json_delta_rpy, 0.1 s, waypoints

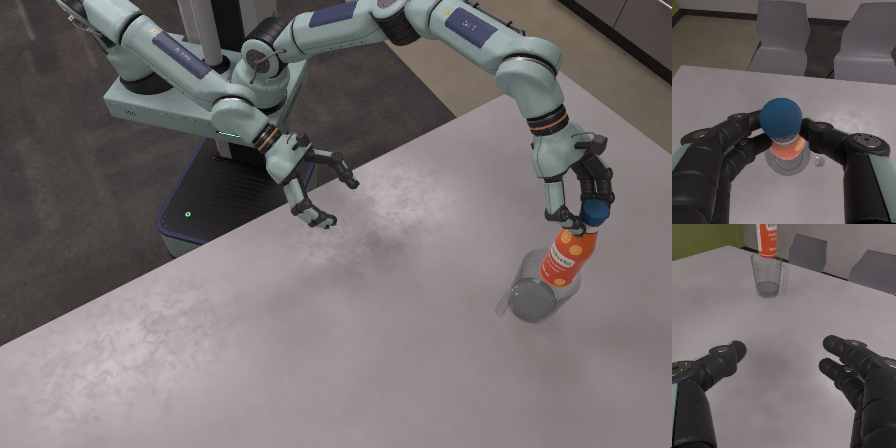R 453 514 196, 19 82 -53, 98 -22 1, 89, tips 0 -57 177, 15 56 178, -15 55 178. L 472 963 340, 33 59 -74, 87 -49 -1, 30, tips 0 27 177, 15 -26 178, -15 -25 177. Camera 1088 688 1085, -54 -15 -83, -27 96 0

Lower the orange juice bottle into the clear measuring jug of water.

{"right": {"position": {"x": 0.4, "y": -1.2, "z": -0.3}, "rotation": {"roll": 0.3, "pitch": -0.2, "yaw": 0.2}, "thumb": {"thumb_x": 0.0, "thumb_y": -0.3, "thumb_z": 0.0}, "index": {"index_x": 0.0, "index_y": 0.7, "index_z": -0.1}, "middle": {"middle_x": 0.0, "middle_y": 0.4, "middle_z": 0.0}}, "left": {"position": {"x": 0.1, "y": 0.0, "z": -60.0}, "rotation": {"roll": 1.4, "pitch": -2.0, "yaw": 0.0}, "grip": 0.10, "thumb": {"thumb_x": 0.0, "thumb_y": -20.9, "thumb_z": -7.5}, "index": {"index_x": 0.0, "index_y": 16.5, "index_z": -5.6}, "middle": {"middle_x": 0.0, "middle_y": 15.6, "middle_z": -5.1}}}
